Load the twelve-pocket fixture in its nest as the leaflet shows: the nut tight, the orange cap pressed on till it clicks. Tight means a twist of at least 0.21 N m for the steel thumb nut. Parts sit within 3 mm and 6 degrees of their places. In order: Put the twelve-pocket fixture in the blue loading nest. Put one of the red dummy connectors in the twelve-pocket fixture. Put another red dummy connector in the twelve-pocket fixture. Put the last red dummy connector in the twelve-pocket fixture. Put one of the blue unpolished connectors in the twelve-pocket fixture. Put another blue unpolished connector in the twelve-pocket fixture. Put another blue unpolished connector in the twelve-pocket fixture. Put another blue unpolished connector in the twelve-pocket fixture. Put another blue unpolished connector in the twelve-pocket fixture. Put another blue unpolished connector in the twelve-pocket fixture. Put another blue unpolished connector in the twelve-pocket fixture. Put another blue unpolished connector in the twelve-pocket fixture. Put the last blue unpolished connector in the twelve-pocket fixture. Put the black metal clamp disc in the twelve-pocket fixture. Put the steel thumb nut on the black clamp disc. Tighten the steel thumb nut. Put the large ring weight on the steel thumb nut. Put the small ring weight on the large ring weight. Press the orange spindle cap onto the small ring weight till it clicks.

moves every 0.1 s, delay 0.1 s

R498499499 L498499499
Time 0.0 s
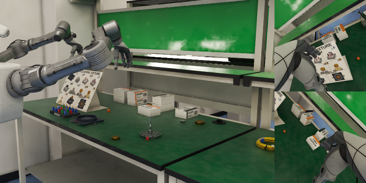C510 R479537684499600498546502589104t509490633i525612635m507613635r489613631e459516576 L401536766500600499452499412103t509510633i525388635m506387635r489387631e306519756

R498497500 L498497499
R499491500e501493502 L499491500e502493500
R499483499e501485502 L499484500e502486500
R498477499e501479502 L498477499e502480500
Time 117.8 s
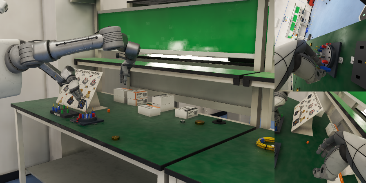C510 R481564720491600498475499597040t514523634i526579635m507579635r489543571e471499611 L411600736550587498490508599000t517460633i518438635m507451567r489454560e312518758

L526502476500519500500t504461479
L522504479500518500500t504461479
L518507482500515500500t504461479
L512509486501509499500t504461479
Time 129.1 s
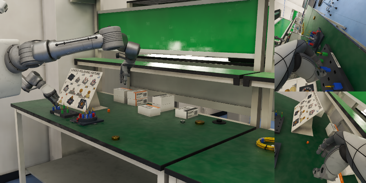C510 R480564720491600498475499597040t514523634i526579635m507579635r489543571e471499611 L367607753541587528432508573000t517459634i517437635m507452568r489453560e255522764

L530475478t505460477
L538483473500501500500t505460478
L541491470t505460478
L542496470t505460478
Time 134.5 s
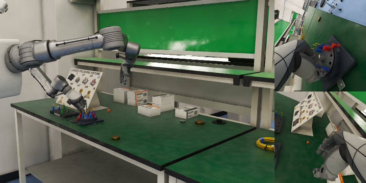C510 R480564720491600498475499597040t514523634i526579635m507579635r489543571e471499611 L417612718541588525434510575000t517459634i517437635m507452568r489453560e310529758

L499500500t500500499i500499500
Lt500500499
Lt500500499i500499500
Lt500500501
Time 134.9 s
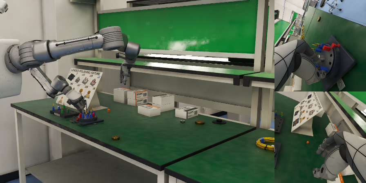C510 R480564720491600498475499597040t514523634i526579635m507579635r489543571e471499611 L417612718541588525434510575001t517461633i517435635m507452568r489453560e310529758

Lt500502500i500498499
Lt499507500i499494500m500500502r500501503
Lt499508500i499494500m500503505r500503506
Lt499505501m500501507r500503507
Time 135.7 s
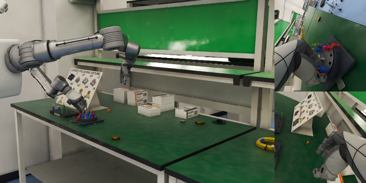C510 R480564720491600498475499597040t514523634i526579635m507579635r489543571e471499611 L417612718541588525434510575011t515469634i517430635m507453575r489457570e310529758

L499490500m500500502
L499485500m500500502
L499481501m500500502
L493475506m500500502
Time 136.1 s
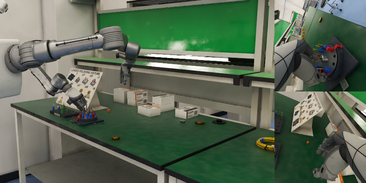C510 R481564720491600498475499597040t514523634i526579635m507579635r489543571e471499611 L416608718541588525434510574010t516468634i517430636m507454577r489457571e310526758

L485472513m500500502
L474477524m500499502
L466484532
L461491537
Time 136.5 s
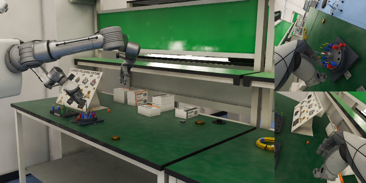C510 R481564720491600498475499597040t514523634i526579635m507579635r489543571e471499611 L411599724541588525434510575010t516468634i517431636m507454579r489457571e303516761

L459496537501500500500
L459500538
L460502539501499500500
L460504540
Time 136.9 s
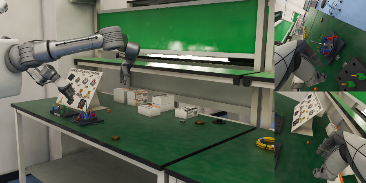C510 R480564720491600498475499597040t514523634i526579635m507579635r489543571e471499611 L393596741542587526434509574010t516468634i517431636m507453580r489457571e283512765

L459506539
L460510538
L462513537501499500500
L467516532
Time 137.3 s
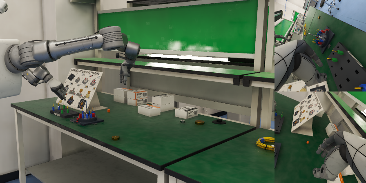C510 R480564720491600498475499597040t514523634i526579635m507579635r489543571e471499611 L376600758542587527433509574010t516468634i517431636m507453580r489457571e266513765

L473519526
L483520517
L491519508
L496512502
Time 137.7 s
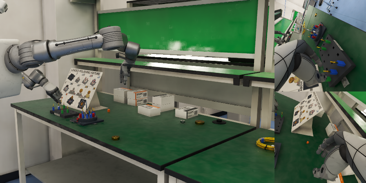C510 R480564720491600498475499597040t514523634i526579635m507579635r489543571e471499611 L367608768542587527433509574010t516468634i517431636m507453580r489457571e257519764

L498504500501499500500
hold
hold
L501504499
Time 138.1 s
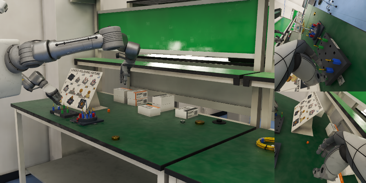C510 R480564720491600498475499597040t514523634i526579635m507579635r489543571e471499611 L366610768541586528432508573010t516468634i517431636m507453580r489457571e256521764

L501508499
L501509499
L500508499
L500505499
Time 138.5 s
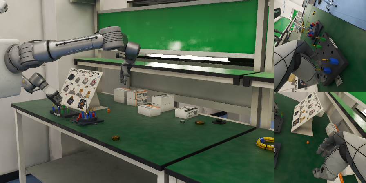C510 R480564720491600498475499597040t514523634i526579635m507579635r489543571e471499611 L367613768541587528432508573010t516468634i517431636m507453580r489457571e257524764

L499503500
hold
hold
L499500499
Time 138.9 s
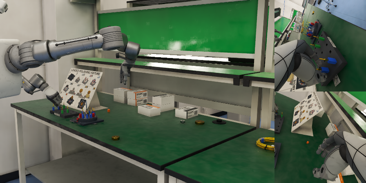C510 R480564720491600498475499597040t514523634i526579635m507579635r489543571e471499611 L367615768541587528432508573010t516468634i517431636m507453580r489457571e258526764

Lt500498500i500504500
Lt500496500i500505500
Li500506500
Lt501496500i501506500
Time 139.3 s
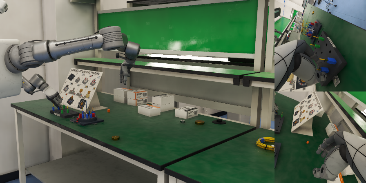C510 R480564720491600498475499597040t514523634i526579635m507579635r489543571e471499611 L367615768541586528432508573005t516466634i517435636m507453580r489457571e258526764

Lt501496500i501506500
Lt500501500i501503500
Lt502485495i503516493m500500498r500500499
Lt504469486i506531483m500500496r500500497
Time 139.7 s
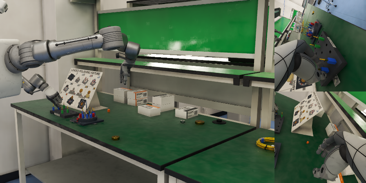C510 R480564720491600498475499597040t514523634i526579635m507579635r489543571e471499611 L367615768541586528432508573003t516465634i518439636m507453580r489457571e258526764

Lt506457477i508539475
Lt506459478i508538476m500500497r500500497
Lt505459478m500500497r500500497
Lt505460478m500500497r500500497
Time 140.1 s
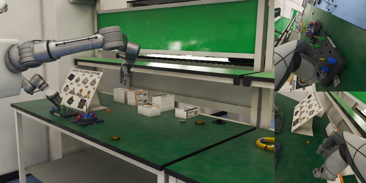C510 R480564720491600498475499597040t514523634i526579635m507579635r489543571e471499611 L367615768541586528432508573000t517462633i518440635m507453576r489456567e258526764

Lt505460479m500500497r500500497
Lt505460479m500500497r500499497
Lt505460479m500500497r500499497
L499498499t505460479m500500497
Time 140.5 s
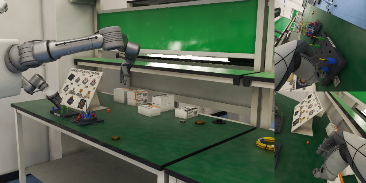C510 R480564720491600498475499597040t514523634i526579635m507579635r489543571e471499611 L367615768541586528432508573000t517462633i518440635m507452572r489456564e258526764

L499496499t505460479m500500497r500499498
L499493499t505460479m500499497
L499490500t505460479r500499499
L500484499t505460479r500499499
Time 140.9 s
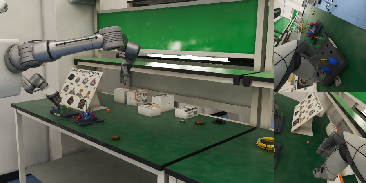C510 R480564720491600498475499597040t514523634i526579635m507579635r489543571e471499611 L367613768541586529432508573000t517462633i518440635m507452568r489455561e257525764

L501477496t505460479
L506473490500499500500t505460479
L514472480500497500500t505460479
L523476472500493501500t505460479
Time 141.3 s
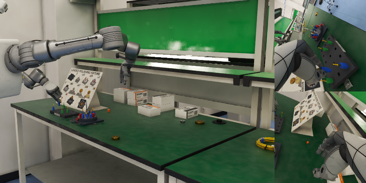C510 R480564720491600498475499597040t514523634i526579635m507579635r489543571e471499611 L369604766541586529431508572000t517462633i518440635m507451568r489454560e257518764

L529482465500490500500t505460479
L533489461500489500500t505460479
L533494459500489500500t506460479
L533497459500489499500t506460478
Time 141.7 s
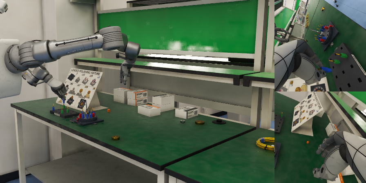C510 R480564720491600498475499597040t514523634i526579635m507579635r489543571e471499611 L382598751536587534422508562000t517462633i518440635m507451568r489454560e267513765

L533501459500489499500t506460478e545513500
L534503459500489499500t506460479e552515497
L534504458501489499500t506460479
L533506458501489500500t506460479
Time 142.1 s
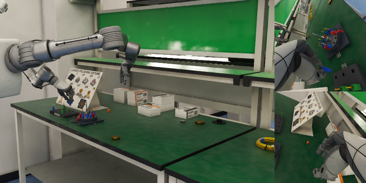C510 R480564720491600498475499597040t514523634i526579635m507579635r489543571e471499611 L396598735530587539413508548000t517462633i518440635m507451568r489454560e286517765

L532507461500488500500t506460478
L529507465500489499500t506460478
L524508469501492499500t506460478e541518483
L518509476501495499500t506460479e532513485
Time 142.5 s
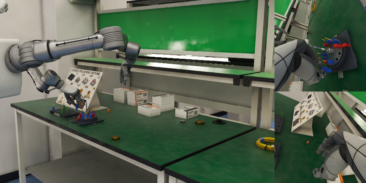C510 R481564720491600498475499597040t514523634i526579635m507579635r489543571e471499611 L408601721523587543407508535000t517462633i518440635m507451568r489454560e308526759

L512511483t506460479e520514489
L507510490t506460479
Lt506460479
Lt506460478
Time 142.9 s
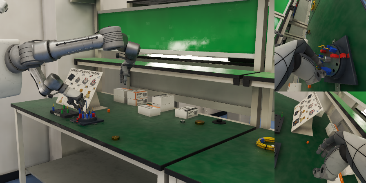C510 R481564720491600498475499597040t514523634i526579635m507579635r489543571e471499611 L414606713522587545405508531000t517462633i518440635m507451568r489454560e318531754

Lt506460478
Lt506460479
L499501500t506460479
L499504500499500500500t506460478
L499505500t506460478
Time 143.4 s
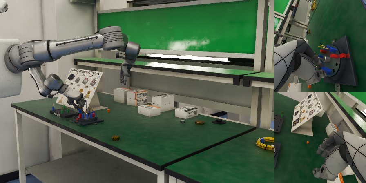C510 R480564720491600498475499597040t514523634i526579635m507579635r489543571e471499611 L414606713522587545405508531000t517462633i518440635m507451568r489454560e318532754

L499504500t506460478
L499503500500501500500t506460479
L499503499t506460479
L499503499t506460478
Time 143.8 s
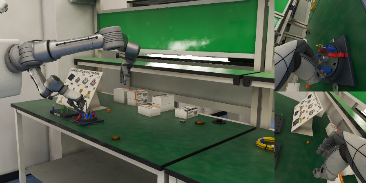C510 R480564720491600498475499597040t514523634i526579635m507579635r489543571e471499611 L414608713522587544405508531000t517462633i518440635m507451568r489454560e317534754

L499504499t506460478
Lt506460478
L499501500t506460478
Lt506460478
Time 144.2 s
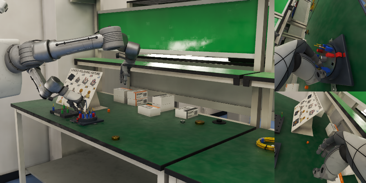C510 R480564720491600498475499597040t514523634i526579635m507579635r489543571e471499611 L414610713522587544405508531000t517462633i518440635m507451568r489454560e317535754

Lt506460478
Lt506460478
L499500499t506460478
L499502500t506460478
L499503500t506460478
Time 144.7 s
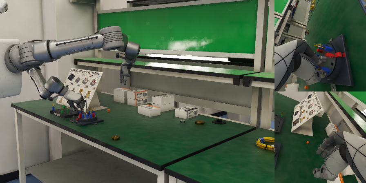C510 R480564720491600498475499597040t514523634i526579635m507579635r489543571e471499611 L414610713522587544405508531000t517462633i518440635m507451568r489454560e317535754

L499503499t506460478
Lt502478492i504521491
Lt500499500i500501500
Lt500501500i500499500
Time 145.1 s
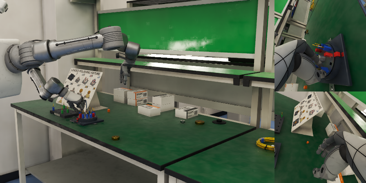C510 R480564720491600498475499597040t514523634i526579635m507579635r489543571e471499611 L414612713522587544405508531000t517462633i517440635m507451568r489454560e317536753

L499499500
Lt500500499i500500499
Li500499499
Lt499503500i499495500m500500501r500500501
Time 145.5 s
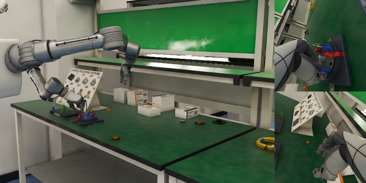C510 R481564720491600498475499597040t514523634i526579635m507579635r489543571e471499611 L414612713522587544405508531004t516465634i517438635m507451568r489454560e317536753

Lt499505500i499492500m500500502r500502505
Lt499504501m500501508r500501506
Lt500501500i500497500m500501505r500501506
Lt500499500m500501507r500501506
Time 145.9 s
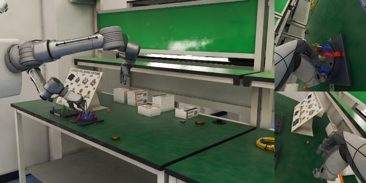C510 R480564720491600498475499597040t514523634i526579635m507579635r489543571e471499611 L414611713522587544405508531012t515469634i516430635m507452573r489455565e317536753

Lt500499500m499500506
L498497499r500501503
L498493499
L499488499m500500501
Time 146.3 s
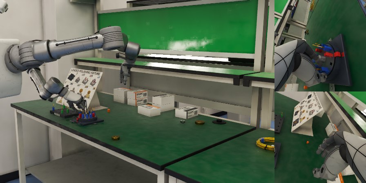C510 R481564720491600498475499597040t514523634i526579635m507579635r489543571e471499611 L414611713522587544405508531011t515468634i517430635m506453579r489457571e317536753

L499483500e502484502
L495478503
L488472509
L478474518500501500500
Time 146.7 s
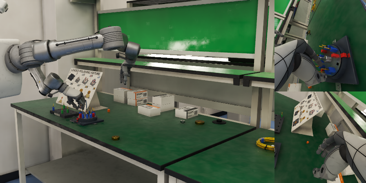C510 R481564720491600498475499597040t514523634i526579635m507579635r489543571e471499611 L413605713522587544405508532010t515468634i517430635m507453580r489457571e317530755

L468480528500503500500e460476518
L460488535500506500500e447481519
L457494539500509500500e441483517
L456500539500511501500e438489513
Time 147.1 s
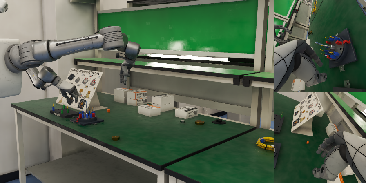C510 R480564720491600498475499597040t514523634i526579635m507579635r489543571e471499611 L399596726525587543408509538010t515468634i517430635m507453580r489457571e301521762

L456503538500512501500e438491509
L456504538500511500500e440493504
L456506539500511500500
L457509538500511500500
